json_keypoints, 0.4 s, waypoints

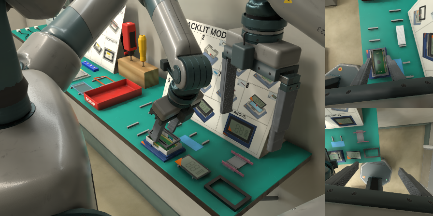R 442 14 229, 0 0 -100, 0 -100 0, 128. L 397 289 53, -4 47 -88, 97 23 8, 49. Camera 90 -356 550, 37 78 -50, 90 -43 -1
{"right": {"points": [441.8, 14.0, 349.3, 441.6, 87.8, 229.2, 441.6, -60.2, 229.5]}, "left": {"points": [401.8, 232.6, 158.9, 430.0, 297.3, 55.9, 363.2, 281.3, 50.6]}}

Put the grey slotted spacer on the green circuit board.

{"right": {"points": [441.8, 13.8, 349.3, 441.6, 87.7, 229.2, 441.6, -60.3, 229.4]}, "left": {"points": [402.4, 231.4, 151.8, 426.3, 295.0, 48.5, 368.1, 281.1, 43.8]}}
